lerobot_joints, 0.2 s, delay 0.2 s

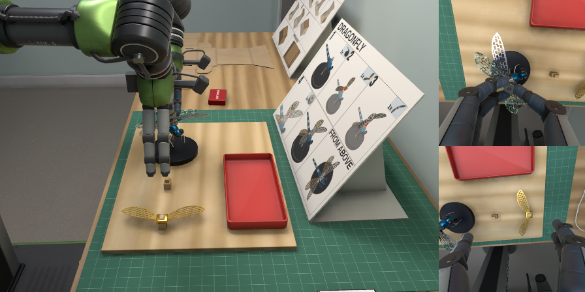R joints 11 5 86 40 -97 83, 492 -226 158, 0 0 -100, -1 -100 0, 126, tips 0 -75 146, 12 74 147, -12 74 147. L joints -24 14 68 40 -71 102, 495 -41 120, -2 -1 -100, -5 -100 1, 5, tips 0 11 143, 12 -13 146, -12 -9 145. Torso joints 841. Base. Camera 569 -835 544, 3 84 -54, 100 -4 0
{"right_j1.pos": 10.5, "right_j2.pos": 5.3, "right_j3.pos": 86.2, "right_j4.pos": 39.7, "right_j5.pos": -97.5, "right_j6.pos": 83.1, "right_grip.pos": 100, "right_thumb_x.pos": 0.0, "right_thumb_y.pos": -74.9, "right_thumb_z.pos": 145.6, "right_index_x.pos": 11.5, "right_index_y.pos": 73.6, "right_index_z.pos": 146.7, "right_middle_x.pos": -11.5, "right_middle_y.pos": 73.6, "right_middle_z.pos": 146.7, "left_j1.pos": -24.2, "left_j2.pos": 14.0, "left_j3.pos": 68.4, "left_j4.pos": 40.2, "left_j5.pos": -71.3, "left_j6.pos": 101.9, "left_grip.pos": 4, "left_thumb_x.pos": 0.0, "left_thumb_y.pos": 10.8, "left_thumb_z.pos": 143.4, "left_index_x.pos": 11.5, "left_index_y.pos": -13.2, "left_index_z.pos": 145.6, "left_middle_x.pos": -11.5, "left_middle_y.pos": -9.4, "left_middle_z.pos": 145.0, "t1.pos": 841.3, "forward.pos": 0.0, "left.pos": 0.0, "turn_left.pos": 0.0}

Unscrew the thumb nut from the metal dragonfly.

{"right_j1.pos": 10.5, "right_j2.pos": 5.3, "right_j3.pos": 86.1, "right_j4.pos": 39.7, "right_j5.pos": -97.5, "right_j6.pos": 83.1, "right_grip.pos": 100, "right_thumb_x.pos": 0.0, "right_thumb_y.pos": -74.8, "right_thumb_z.pos": 145.6, "right_index_x.pos": 11.5, "right_index_y.pos": 73.6, "right_index_z.pos": 146.8, "right_middle_x.pos": -11.5, "right_middle_y.pos": 73.6, "right_middle_z.pos": 146.8, "left_j1.pos": -25.4, "left_j2.pos": 10.5, "left_j3.pos": 72.9, "left_j4.pos": 35.7, "left_j5.pos": -59.6, "left_j6.pos": 119.6, "left_grip.pos": 0, "left_thumb_x.pos": 0.0, "left_thumb_y.pos": -10.7, "left_thumb_z.pos": 131.8, "left_index_x.pos": 11.5, "left_index_y.pos": 9.3, "left_index_z.pos": 134.6, "left_middle_x.pos": -11.5, "left_middle_y.pos": 6.7, "left_middle_z.pos": 137.0, "t1.pos": 841.3, "forward.pos": -0.1, "left.pos": 0.0, "turn_left.pos": 0.0}
